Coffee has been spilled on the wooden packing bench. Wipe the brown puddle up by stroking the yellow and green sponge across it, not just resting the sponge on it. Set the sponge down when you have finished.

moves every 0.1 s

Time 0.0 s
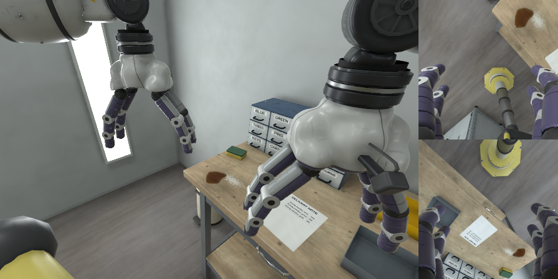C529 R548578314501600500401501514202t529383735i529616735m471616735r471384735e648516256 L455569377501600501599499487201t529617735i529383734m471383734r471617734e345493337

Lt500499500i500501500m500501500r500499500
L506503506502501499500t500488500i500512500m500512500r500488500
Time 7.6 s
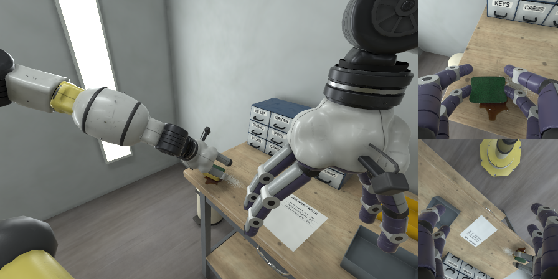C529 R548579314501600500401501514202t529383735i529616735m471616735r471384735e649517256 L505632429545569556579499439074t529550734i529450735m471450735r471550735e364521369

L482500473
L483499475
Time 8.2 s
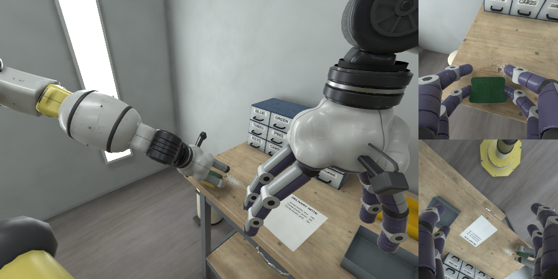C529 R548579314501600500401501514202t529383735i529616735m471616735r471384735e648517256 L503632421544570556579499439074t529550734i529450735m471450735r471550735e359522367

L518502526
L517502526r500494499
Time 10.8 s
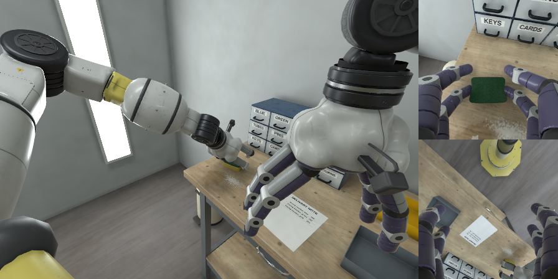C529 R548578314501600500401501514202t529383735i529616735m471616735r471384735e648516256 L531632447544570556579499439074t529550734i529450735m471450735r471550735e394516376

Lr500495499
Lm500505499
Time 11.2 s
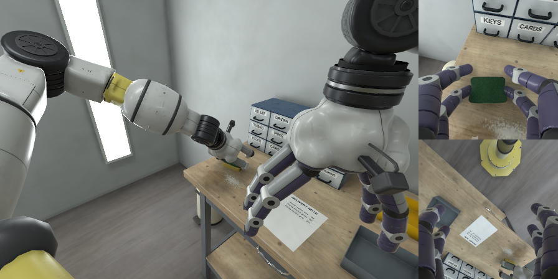C529 R548578314501600500401501514202t529383735i529616735m471616735r471384735e648516256 L531633447544570556579499439074t529550734i529450735m471450734r471550734e394517376

Lt500503501i500497500m500502499r500498500
Lt500515501i500485500m500489500r500512500
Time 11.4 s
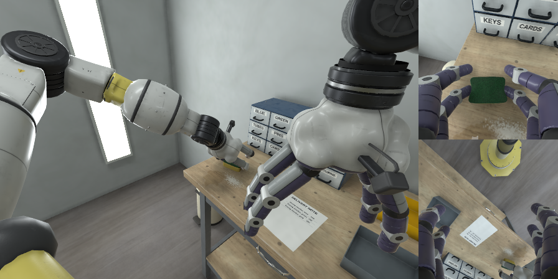C529 R548578314501600500401501514202t529383735i529616735m471616735r471384735e648516256 L531633447544570556579499439077t529552735i529449735m471449734r471551735e394517376

Lt500523501i500477500m500477500r500524500
Lt500518500m500476500r500525499
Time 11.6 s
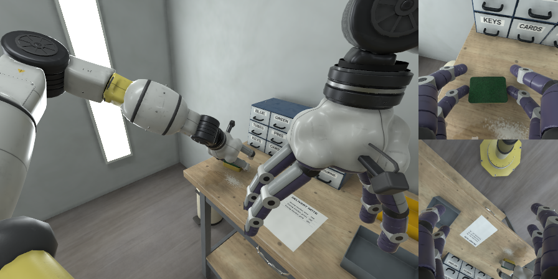C529 R548578313501600500401501514202t529383735i529616735m471616735r471384735e648516256 L531633447544570556579499439110t529568735i529433735m471434734r471566735e394517376

Lm500485499r500515499
Lm500497500r500504499
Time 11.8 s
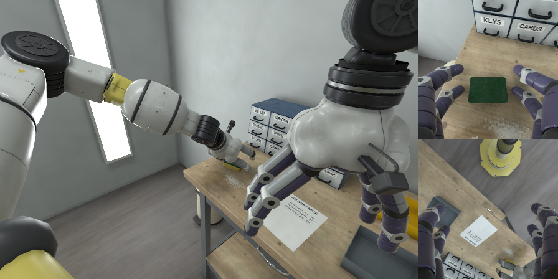C529 R548578313501600500401501514202t529383735i529616735m471616735r471384735e648516256 L531633447544570556579499439119t529573735i529428735m471425734r471576734e394517376

Lr500498501
L498491498
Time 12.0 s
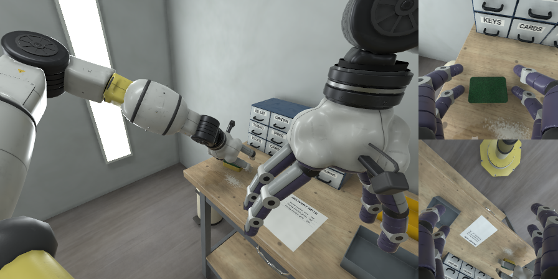C529 R548578313501600500401501514202t529383735i529616735m471616735r471384735e648516256 L531633447544570556579499439120t529573735i529427735m471426734r471575734e394517376

L495477494m500501501
L491464489r500499500
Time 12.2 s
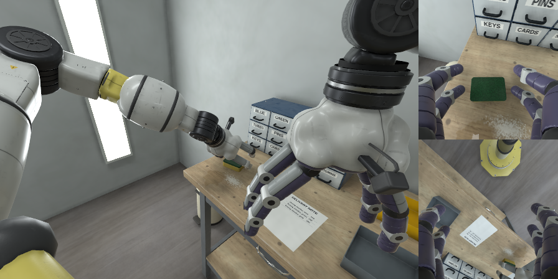C529 R548579313501600500401501514202t529383735i529616735m471616735r471384735e648516256 L530627446544570556579499439120t529573735i529427735m471426735r471573735e392515375

L487460485
L486459481m500501500e478478482
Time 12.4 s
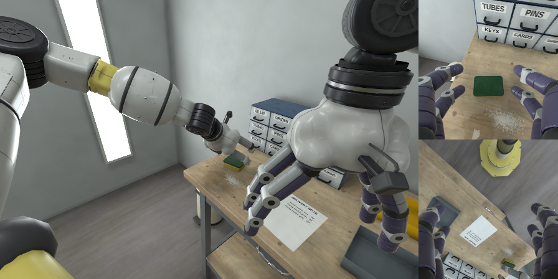C529 R548579314501600500401501514202t529383735i529616735m471616735r471384735e649517256 L527618442545570556579499439120t529573735i529427735m471427735r471573735e388510372

L486458478e477479481
L487462478e479481482
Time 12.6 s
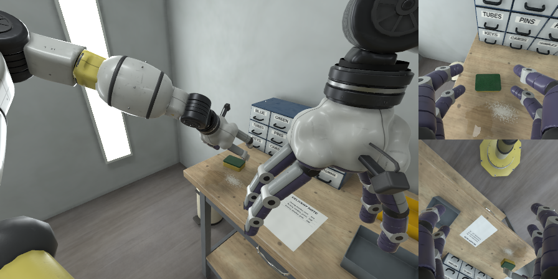C529 R548578313501600500401501514202t529383735i529616735m471616735r471384735e649517256 L524609438545569556579499439120t529573735i529427735m471427735r471573735e382506368

L488470482e483485485
L491483489
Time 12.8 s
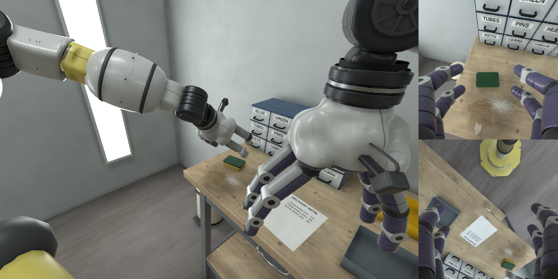C529 R548578314501600500401501514202t529383735i529616735m471616735r471384735e649517256 L522605435545569556579499439120t529573735i529427735m471427735r471573735e378503365

L495493496
hold
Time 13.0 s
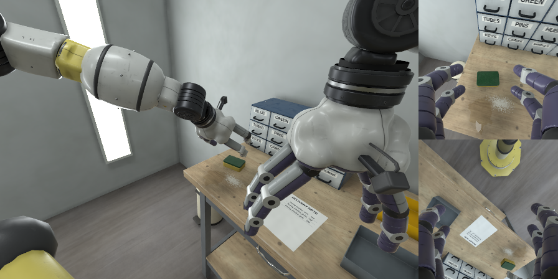C529 R548578313501600500401501514202t529383735i529616735m471616735r471384735e649516256 L521603434544570556579499439120t529573735i529427735m471427735r471573735e376502363

hold
hold
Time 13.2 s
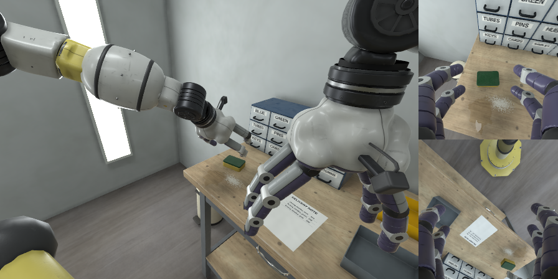C529 R548578313501600500401501514202t529383735i529616735m471616735r471384735e648516256 L521603434544570556579499439120t529573735i529427735m471427735r471573735e377502363

hold
hold
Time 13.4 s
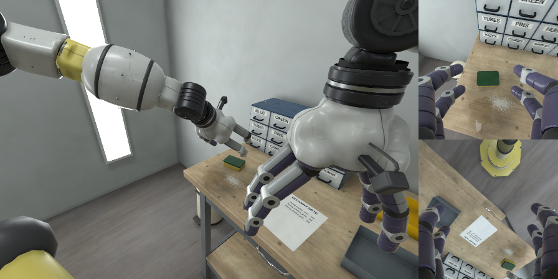C529 R548578314501600500401501514202t529383735i529616735m471616735r471384735e648516256 L521603434544570556579499439120t529573735i529427735m471427735r471573735e377502363

hold
hold
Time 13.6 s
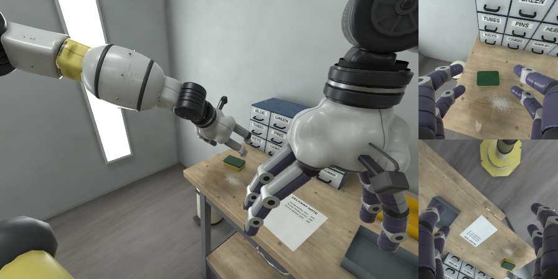C529 R548578313501600500401501514202t529383735i529616735m471616735r471384735e648516256 L521603434544570556579499439120t529573735i529427735m471427735r471573735e377502363

hold
hold
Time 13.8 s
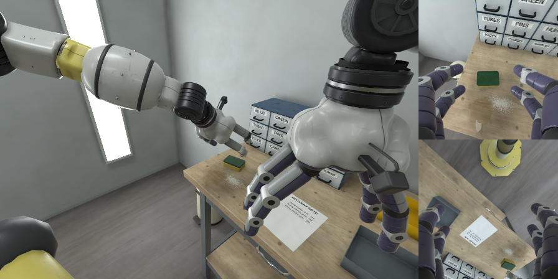C529 R548578313501600500401501514202t529383735i529616735m471616735r471384735e648516256 L521603434544570556579499439120t529573735i529427735m471427735r471573735e377502363

hold
hold
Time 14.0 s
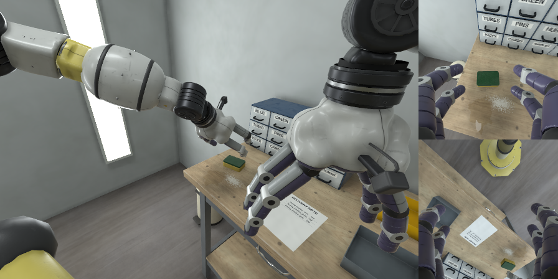C529 R548578313501600500401501514202t529383735i529616735m471616735r471384735e648516256 L521603434544570556579499439120t529573735i529427735m471427735r471573735e377502363

hold
hold
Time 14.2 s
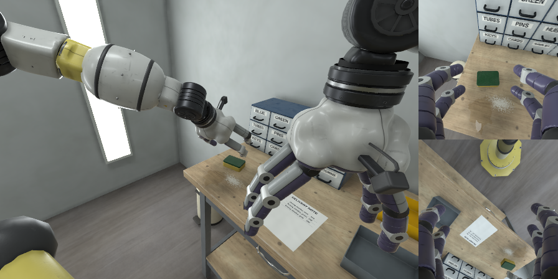C529 R548578313501600500401501514202t529383735i529616735m471616735r471384735e648516256 L521603434544570556579499439120t529573735i529427735m471427735r471573735e377502363

hold
hold
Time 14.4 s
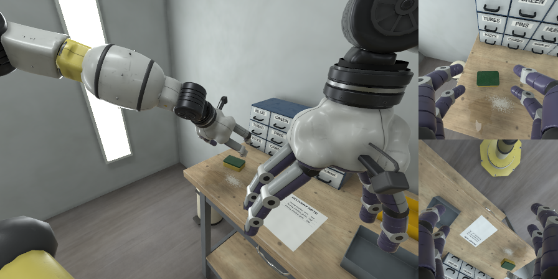C529 R548578313501600500401501514202t529383735i529616735m471616735r471384735e648516256 L521603434544570556579499439120t529573735i529427735m471427735r471573735e377502363

done
